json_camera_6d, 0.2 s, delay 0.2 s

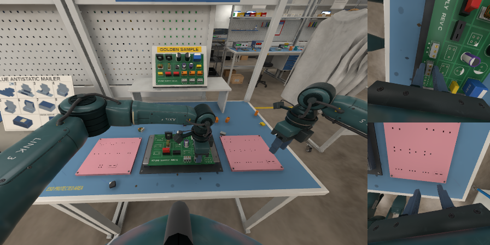R 349 93 453, 0 78 62, 93 -23 29, 41. L 59 143 509, -1 78 63, -4 -62 78, 20. Base. Camera 479, 0 -78 -63
{"right": {"position": [0.349, 0.093, 0.453], "rotation": [-0.370, -0.578, 0.727, 0.929, -0.232, 0.289], "gripper": 0.041}, "left": {"position": [0.059, 0.143, 0.509], "rotation": [-0.999, 0.019, -0.034, -0.038, -0.625, 0.780], "gripper": 0.020}, "base": [0.000, 0.000, 0.000]}

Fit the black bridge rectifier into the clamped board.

{"right": {"position": [0.349, 0.093, 0.453], "rotation": [-0.370, -0.579, 0.727, 0.929, -0.232, 0.289], "gripper": 0.041}, "left": {"position": [0.026, 0.119, 0.486], "rotation": [-0.999, 0.019, -0.034, -0.038, -0.625, 0.779], "gripper": 0.020}, "base": [0.000, 0.000, 0.000]}
